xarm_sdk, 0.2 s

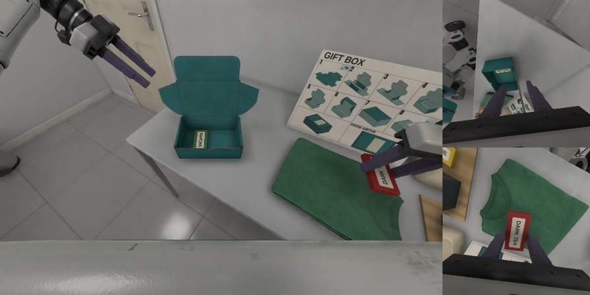R 324 -423 137, 15 -5 -99, 29 96 -1, 54. L 603 236 238, 0 -61 -79, 100 -1 0, 57. Base. Head 0 54. Camera 143 0 492, 58 0 -81, 0 -100 0
right.set_servo_cartesian([323.9, -423.2, 136.7, -179.6, 9.3, 163.0])
right.set_gripper_position(359)
left.set_servo_cartesian([602.9, 236.5, 238.2, 180.0, 37.9, 89.6])
left.set_gripper_position(375)
base.move(0.0, 0.0, 0.0)
head.move(0.1, 54.3)

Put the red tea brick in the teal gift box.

right.set_servo_cartesian([366.6, -377.1, 135.9, -180.2, 9.7, 166.3])
right.set_gripper_position(294)
left.set_servo_cartesian([603.1, 236.8, 238.1, 180.0, 38.0, 89.6])
base.move(0.0, 0.1, 0.0)
head.move(-0.1, 54.3)
